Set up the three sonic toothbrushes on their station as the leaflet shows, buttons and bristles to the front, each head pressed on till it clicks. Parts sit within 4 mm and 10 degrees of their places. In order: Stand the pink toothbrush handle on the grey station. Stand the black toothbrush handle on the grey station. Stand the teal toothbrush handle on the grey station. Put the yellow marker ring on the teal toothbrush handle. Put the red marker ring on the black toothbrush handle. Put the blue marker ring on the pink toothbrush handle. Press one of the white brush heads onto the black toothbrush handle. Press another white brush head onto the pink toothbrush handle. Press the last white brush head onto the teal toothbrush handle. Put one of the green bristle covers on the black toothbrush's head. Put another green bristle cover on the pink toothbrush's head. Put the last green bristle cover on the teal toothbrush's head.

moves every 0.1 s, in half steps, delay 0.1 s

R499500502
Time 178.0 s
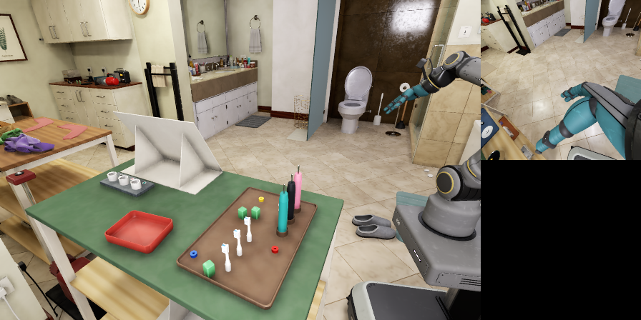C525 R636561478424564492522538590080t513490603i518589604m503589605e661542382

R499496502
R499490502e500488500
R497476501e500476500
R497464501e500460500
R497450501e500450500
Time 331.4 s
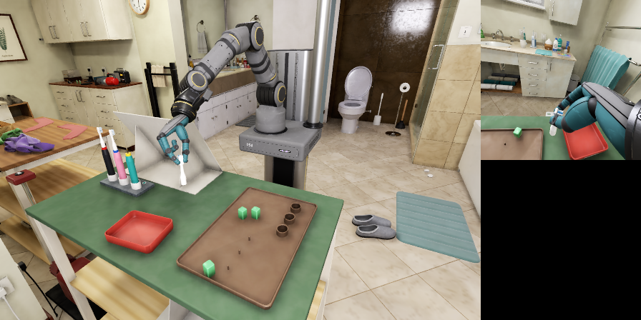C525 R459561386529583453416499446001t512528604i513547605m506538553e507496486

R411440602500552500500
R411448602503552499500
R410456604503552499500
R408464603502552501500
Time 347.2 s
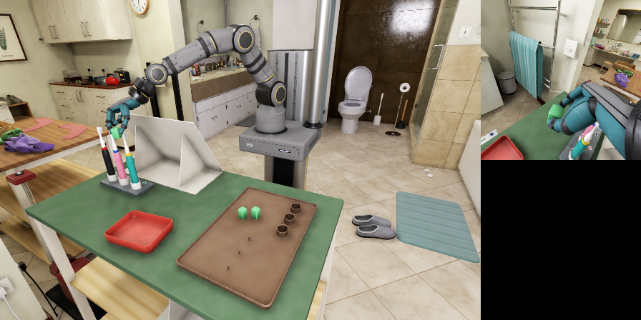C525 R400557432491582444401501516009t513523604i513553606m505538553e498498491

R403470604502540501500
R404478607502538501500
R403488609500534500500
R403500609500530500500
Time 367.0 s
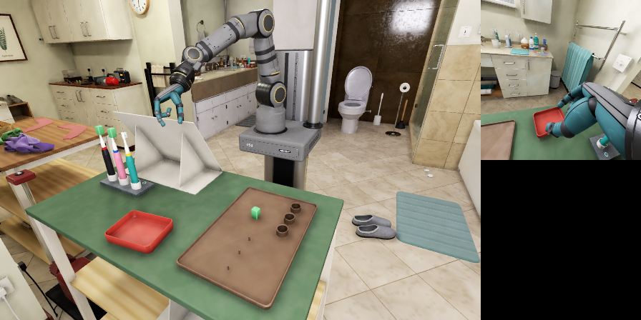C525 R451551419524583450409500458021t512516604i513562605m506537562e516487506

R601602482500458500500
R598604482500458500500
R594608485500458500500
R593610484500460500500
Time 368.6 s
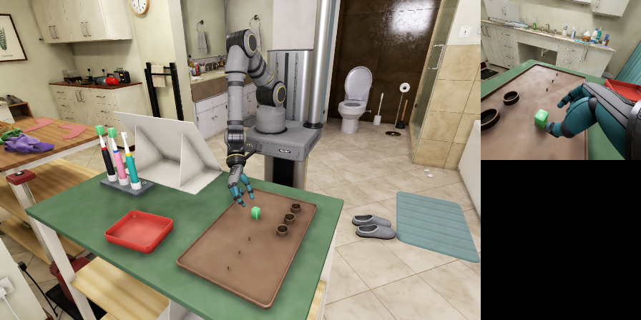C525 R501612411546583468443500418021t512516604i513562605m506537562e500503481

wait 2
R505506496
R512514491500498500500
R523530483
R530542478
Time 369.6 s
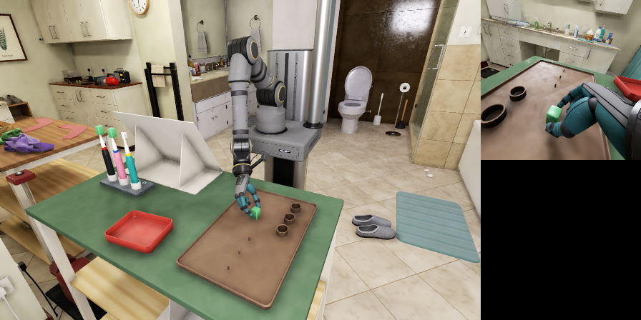C525 R506619407546583469444501417021t512516604i513562605m506537562e501509474

hold
R500500500
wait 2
Rt501505500i500495500
hold
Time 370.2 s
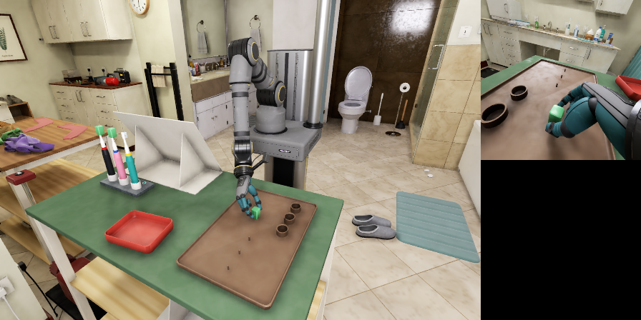C525 R507619407546583469443500418021t512516604i513562605m506537562e501509473

Rt500505500i500495500
Rt500505500i500495500
Rt500504500i500495500
Rt500504500i500495500
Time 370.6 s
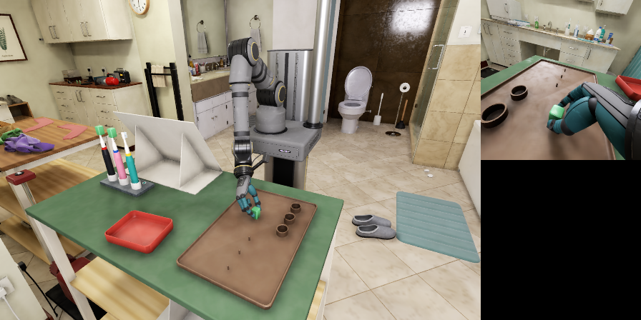C525 R507619407546583469443500418012t513522605i513556605m506537562e501509473

Rt500504500
Rt500503499i500496499
Rt500507498i501492498m500500498
Rt501511496i502489496m500500497
Rt501511497
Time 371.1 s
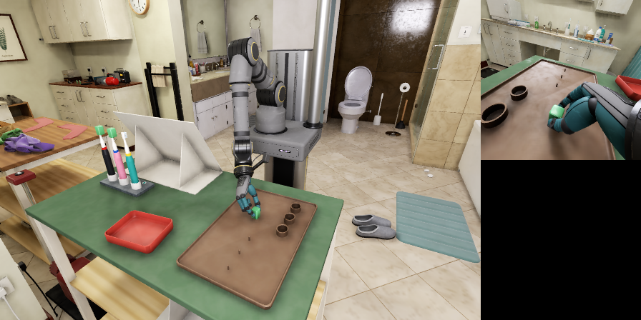C525 R507619407546583469443500418010t513523605i513554606m506537562e501509473

Rt501512497i502489496m500500497
hold
Ri501489497m500500497
R497496501t501511497
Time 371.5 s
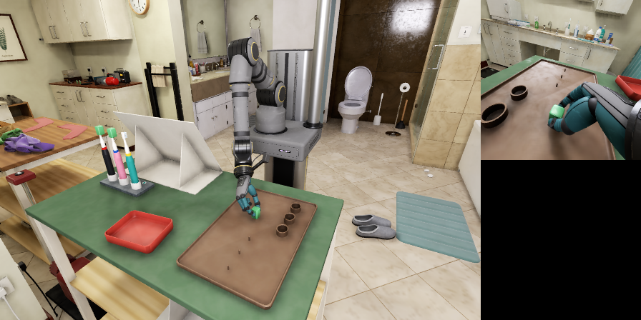C525 R507619407546583469443500418009t513524604i513553605m506537558e501509473

R497486501
R490464501m500500498
R480436503e500458546
R464408503e500444568
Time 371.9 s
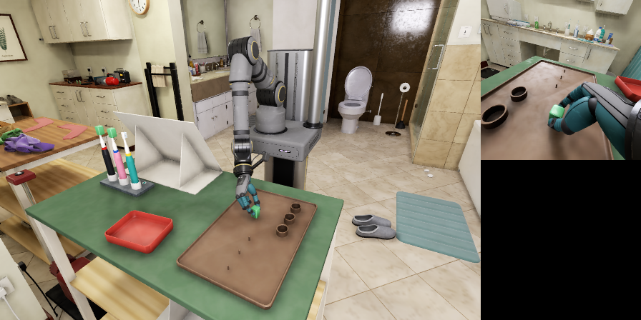C525 R506618407546583469443500418009t513524604i513553605m506537556e501508474

R448390504m500500498e497440585
R436380502498500499500e495446593
R425380500
R419382499500502500500
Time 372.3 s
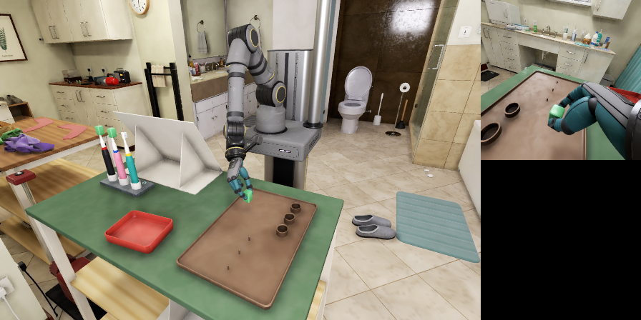C525 R499601407546583468443500418009t513524604i513553605m506537554e501498486

R412384498500504500500
R408388498500508500500
R407392500500514500500
R404396501501524498500
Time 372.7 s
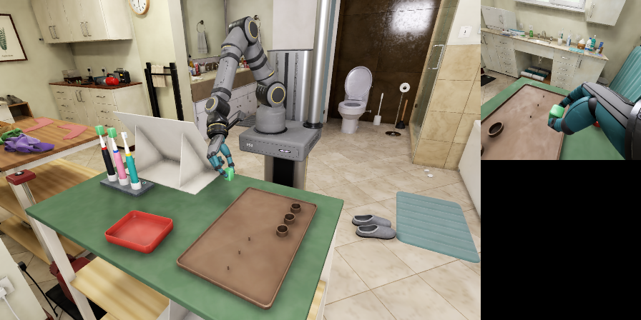C525 R486582407546583467442499419009t513524604i513553605m506537553e502493498

R406402502501534498500
R405408503501544498500
R407416504500548500500
R408422507500550500500
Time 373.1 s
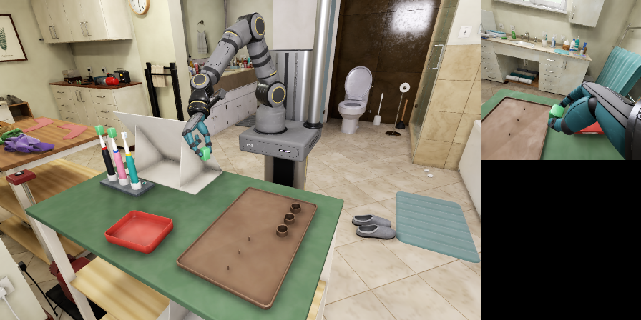C525 R470566407540583460429500429009t513524604i513553605m506537553e508490501

R407426509500550500500
R405432512500550500500
R400436517499550502500
R397442522499550502500
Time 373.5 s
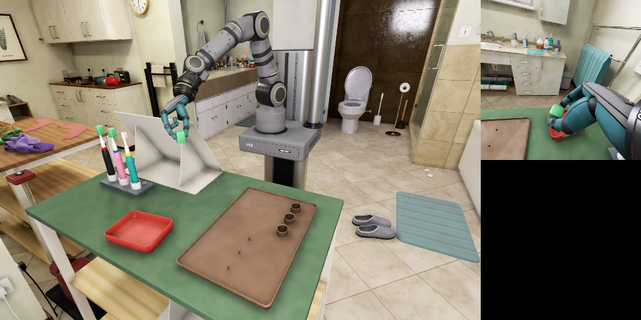C525 R454553408528583451413501451009t513524604i513553605m506537553e512489500

R394450527500550500500
R392458535500552500500
R392466544500552500500
R394476554499552502500
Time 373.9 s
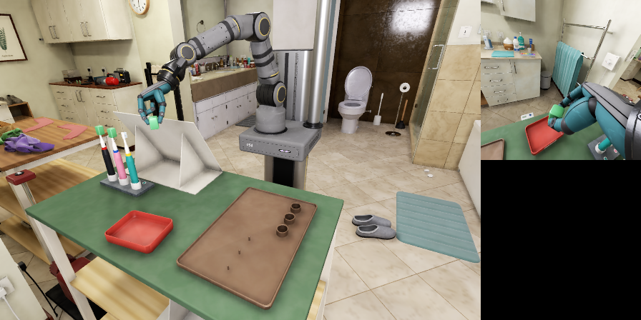C525 R437545412513583445403500478009t513524604i513553605m506537553e512490497

R396486562500550500500
R401498569500550500500
R406508577500550500500
R414520583502550501500
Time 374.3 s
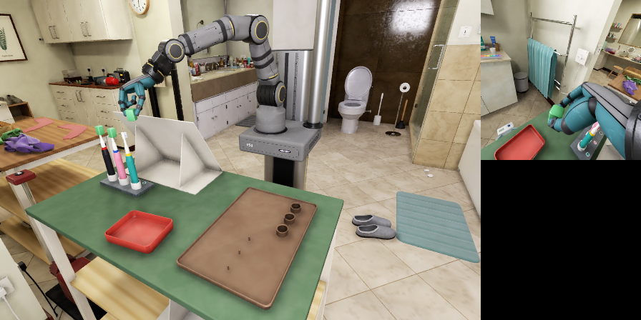C525 R419542422497583444400501506009t513524604i513553605m506537553e510491493

R420528589502550501500
R428540595502548501500
R434550601502544501500
R443558597502534501500
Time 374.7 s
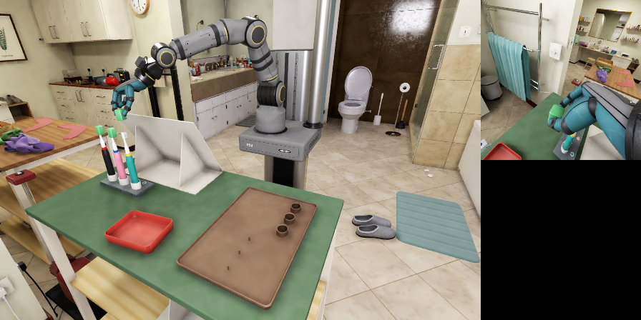C525 R405546436482583447406501533009t513524604i513553605m506537553e508494489

R454558585500524500500
R468554567500516500500
R482544547
R489534528
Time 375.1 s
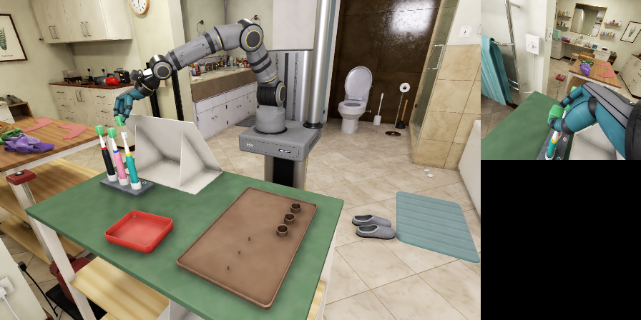C525 R397555450473583451412500548009t513524604i513553605m506537553e505496488

R495520513
R497512505
hold
hold
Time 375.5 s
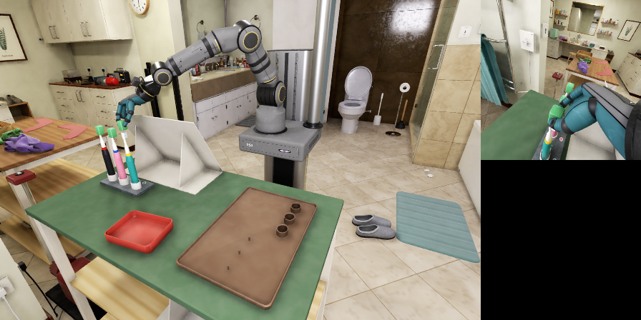C525 R396559454472583452413500550009t513524604i513553605m506537553e504497487

hold
hold
R499500497501498503500
R499502497503498504500
R499506497
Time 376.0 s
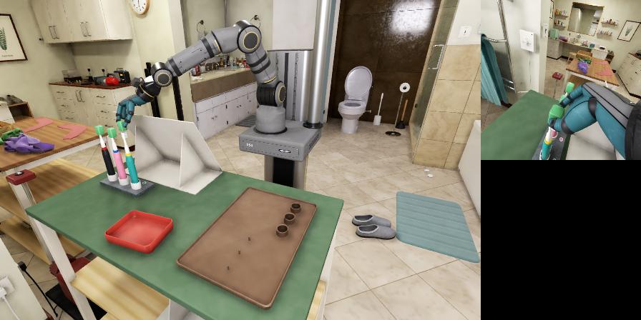C525 R396560454472583452413500549009t513524604i513553605m506537553e504497487

R498510499
R500514500
R500516500
R500522500
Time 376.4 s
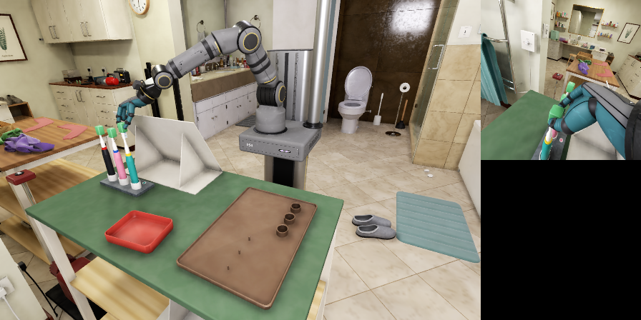C525 R396562454472583452413498549009t513524604i513553605m506537553e503497486

R500526500
R500528500
R500528500
R500524500
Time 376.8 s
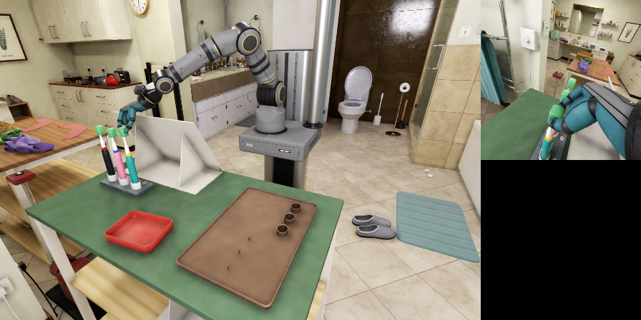C525 R396566454472583452413498549009t513524604i513553605m506537553e503498485

R498516499
R498508499
hold
R500502500
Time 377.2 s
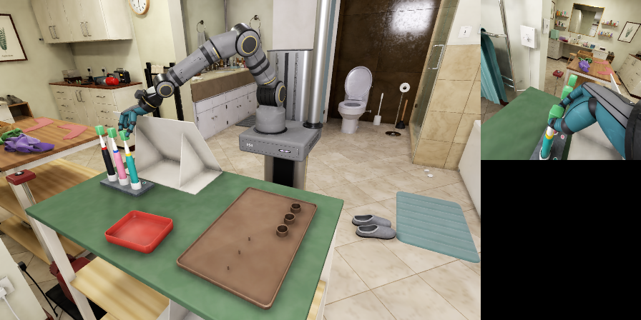C525 R396568454472583452413498549009t513524604i513553605m506537553e502499484

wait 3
Rt500506499i501494499
Rt499500500i500499500
Rt500499500i500501500
Rt500498500i500502500
Rt500498500i500502500
Rt500497500i500503500
Rt500492500i500509500m500499503
Rt500492500i500509500m500500505
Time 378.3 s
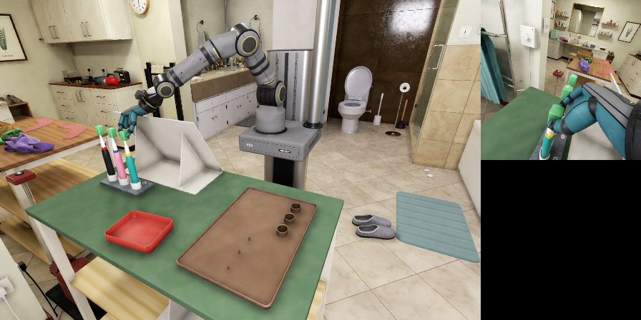C525 R396569454472583452413498549013t513521604i513556606m506537553e502499484

Rm499501506
Rm499500505
Rm500500504
Rm500499503
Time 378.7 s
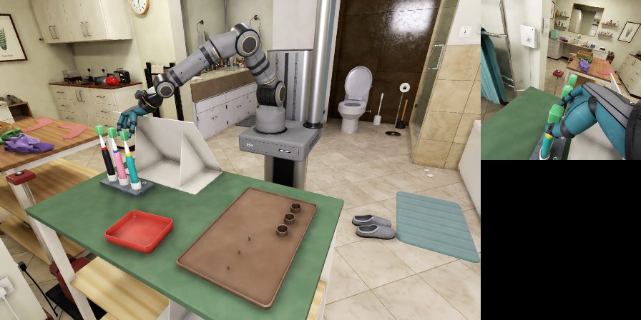C525 R396569454472583452413498549025t512514604i513565606m505537559e502499484

R499494502m500500502
R503486504
R506466510
R510438519
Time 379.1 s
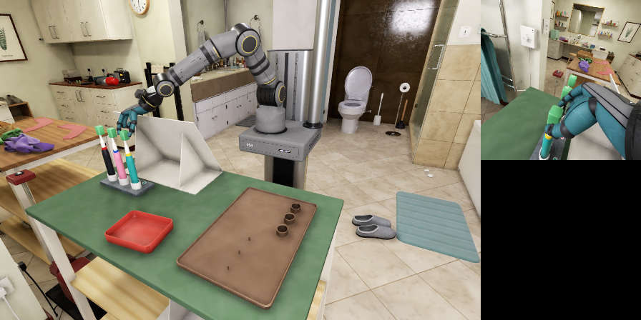C525 R396567454472583452413498549025t513513604i513565606m505536562e502499485

R514412528
R518392535
R518396535
R516412529
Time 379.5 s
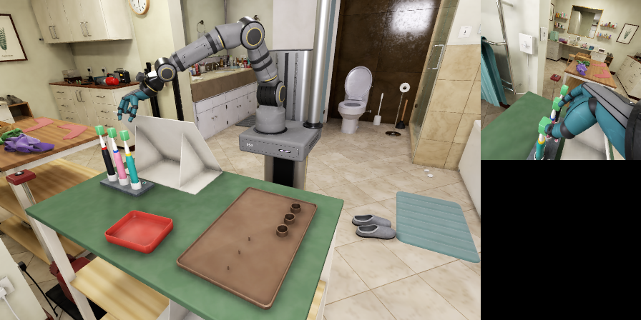C525 R398553459471583452413498549025t513513604i513566606m505537562e507494490

R512438520
R505462512
R502480505
hold
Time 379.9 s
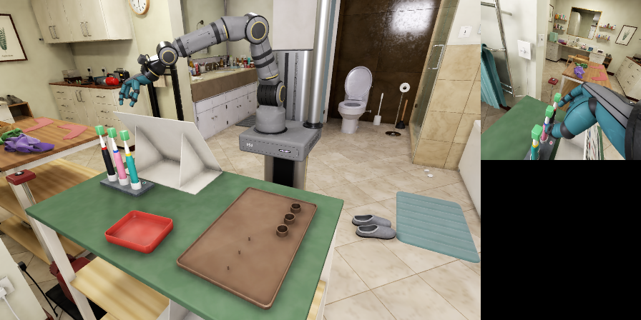C525 R400543462471583452413498549025t513513604i513566606m505537562e511490496

hold
hold
hold
hold
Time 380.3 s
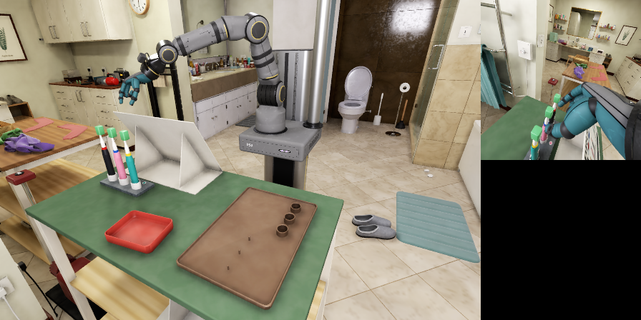C525 R400543462472583452413498549025t513513604i513566606m505537562e511490496

hold
hold
hold
hold
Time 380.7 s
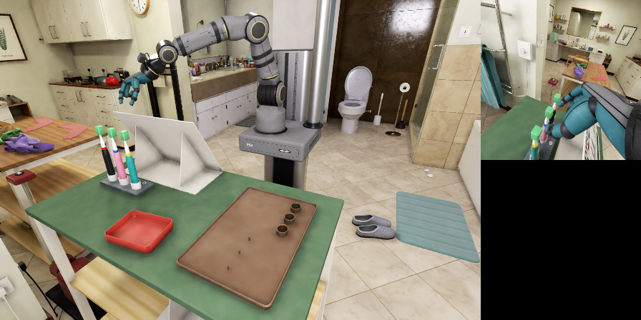C525 R400543462472583452413498549025t513513604i513566606m505537562e511490496

done
